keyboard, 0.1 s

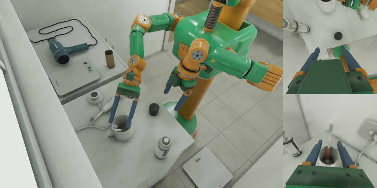R -63 545 268, -26 41 -88, -96 -1 28, 52. L 130 530 361, -17 98 -6, -39 -1 92, 72. Camera 681, 2 81 59, 100 -3 0

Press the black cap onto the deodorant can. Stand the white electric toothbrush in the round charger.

R> a2 r3 w16 i3 e1 l2 L> a11 f17 w6 k1 e2 j1
